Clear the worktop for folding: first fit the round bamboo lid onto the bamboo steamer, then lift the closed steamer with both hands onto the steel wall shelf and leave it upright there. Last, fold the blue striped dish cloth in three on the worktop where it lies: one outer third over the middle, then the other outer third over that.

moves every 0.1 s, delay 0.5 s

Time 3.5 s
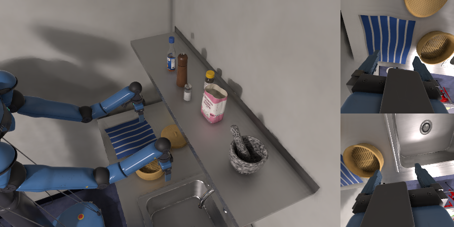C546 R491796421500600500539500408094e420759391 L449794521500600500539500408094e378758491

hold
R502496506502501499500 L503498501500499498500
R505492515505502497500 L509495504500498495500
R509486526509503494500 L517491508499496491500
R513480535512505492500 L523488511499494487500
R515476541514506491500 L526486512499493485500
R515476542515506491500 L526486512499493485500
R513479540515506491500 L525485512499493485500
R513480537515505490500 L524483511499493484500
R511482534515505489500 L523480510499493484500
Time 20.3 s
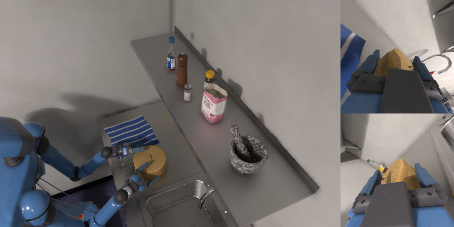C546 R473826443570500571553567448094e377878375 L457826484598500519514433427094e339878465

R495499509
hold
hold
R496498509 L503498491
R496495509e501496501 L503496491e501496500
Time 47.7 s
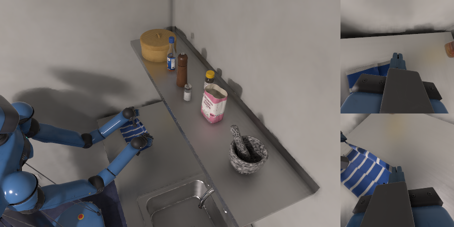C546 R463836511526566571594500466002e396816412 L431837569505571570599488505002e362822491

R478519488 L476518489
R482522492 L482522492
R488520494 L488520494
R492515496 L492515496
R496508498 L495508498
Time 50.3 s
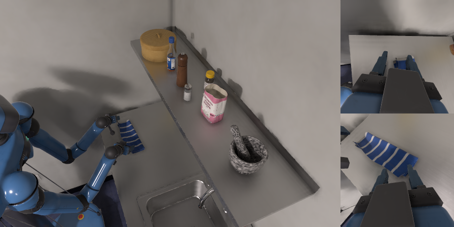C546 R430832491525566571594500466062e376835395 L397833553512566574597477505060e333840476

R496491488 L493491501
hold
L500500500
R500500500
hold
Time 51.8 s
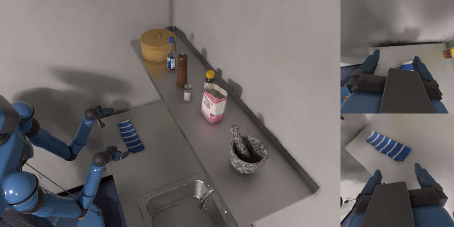C546 R423816470526566570594500466094e374838389 L385816553512566574597477505094e336839480

done
